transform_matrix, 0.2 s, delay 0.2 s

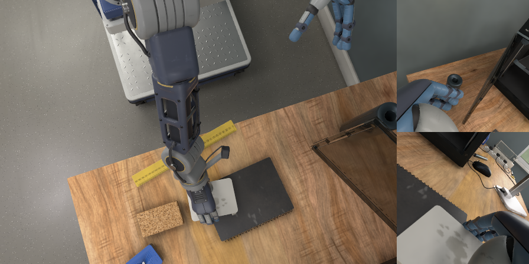R 814 -102 38, 6 16 -99, 99 -13 4, 81, tips 12 -10 103, 18 89 104, 3 89 105, -10 89 102. L 617 139 415, 73 -43 -53, -27 -89 35, 81, tips 13 10 103, 18 -89 104, 3 -89 105, -11 -90 102. Camera 787 -130 953, -16 6 -99, 32 95 0
right matrix: 0.118 0.991 0.061 0.814 0.979 -0.126 0.158 -0.102 0.164 0.041 -0.986 0.038; gripper: 0.081; thumb: 0.012 -0.010 0.103; index: 0.018 0.089 0.104; middle: 0.003 0.089 0.105; ring: -0.010 0.089 0.102
left matrix: 0.625 -0.273 0.732 0.617 0.115 -0.894 -0.433 0.139 0.772 0.354 -0.527 0.415; gripper: 0.081; thumb: 0.013 0.010 0.103; index: 0.018 -0.089 0.104; middle: 0.003 -0.089 0.105; ring: -0.011 -0.090 0.102

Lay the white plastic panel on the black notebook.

right matrix: 0.040 0.998 0.046 0.825 0.986 -0.047 0.161 -0.067 0.163 0.039 -0.986 0.069; gripper: 0.072; thumb: 0.012 0.014 0.107; index: 0.017 0.076 0.107; middle: 0.003 0.079 0.106; ring: -0.010 0.085 0.103
left matrix: 0.624 -0.274 0.732 0.617 0.115 -0.894 -0.432 0.139 0.773 0.354 -0.526 0.415
